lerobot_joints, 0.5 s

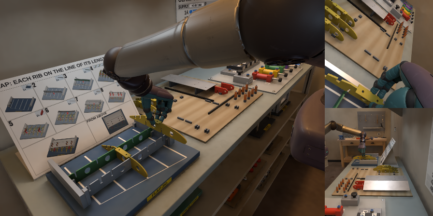R joints -75 73 -70 83 32 75 98, 502 200 111, 1 1 -100, 1 -100 -1, 12, tips 16 32 125, 24 58 126, 7 59 126, -10 43 56, -22 41 51. Torso joints 761. Base. Camera 76 590 444, 63 -62 -46, -72 -69 -7
{"j1.pos": -74.6, "j2.pos": 72.7, "j3.pos": -70.1, "j4.pos": 82.9, "j5.pos": 31.6, "j6.pos": 74.9, "j7.pos": 98.2, "grip.pos": 12, "thumb_x.pos": 15.6, "thumb_y.pos": 32.0, "thumb_z.pos": 124.6, "index_x.pos": 24.1, "index_y.pos": 58.2, "index_z.pos": 125.7, "middle_x.pos": 6.6, "middle_y.pos": 59.1, "middle_z.pos": 125.5, "ring_x.pos": -10.4, "ring_y.pos": 43.2, "ring_z.pos": 55.6, "little_x.pos": -21.7, "little_y.pos": 41.5, "little_z.pos": 50.9, "t1.pos": 760.7, "forward.pos": 0.0, "left.pos": 0.0, "turn_left.pos": 0.0}

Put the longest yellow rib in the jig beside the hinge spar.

{"j1.pos": -73.2, "j2.pos": 75.3, "j3.pos": -69.1, "j4.pos": 80.6, "j5.pos": 32.7, "j6.pos": 76.3, "j7.pos": 102.3, "grip.pos": 0, "thumb_x.pos": 17.7, "thumb_y.pos": 42.3, "thumb_z.pos": 121.6, "index_x.pos": 22.7, "index_y.pos": 51.3, "index_z.pos": 123.3, "middle_x.pos": 6.0, "middle_y.pos": 56.1, "middle_z.pos": 124.0, "ring_x.pos": -10.7, "ring_y.pos": 43.6, "ring_z.pos": 55.3, "little_x.pos": -21.3, "little_y.pos": 41.4, "little_z.pos": 50.9, "t1.pos": 760.7, "forward.pos": 0.0, "left.pos": 0.1, "turn_left.pos": 0.0}
